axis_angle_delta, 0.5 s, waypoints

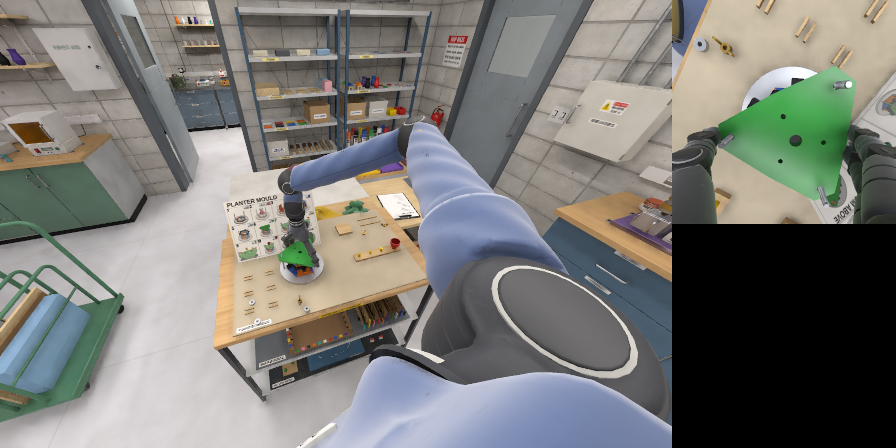R 732 -401 982, 0 -1 -100, 99 11 -1, 152, tips 0 -93 176, 15 89 178, -15 89 178. Base. Camera 121 -65 1739, 57 -50 -65, -66 -75 0

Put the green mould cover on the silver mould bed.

position: 0.0 0.1 0.8; rotation: 0.02 -0.98 0.19 0.1; thumb: 0.0 -1.0 -0.6; index: 0.0 1.1 -0.6; middle: 0.0 1.1 -0.6
base: 0.0 0.0 0.0
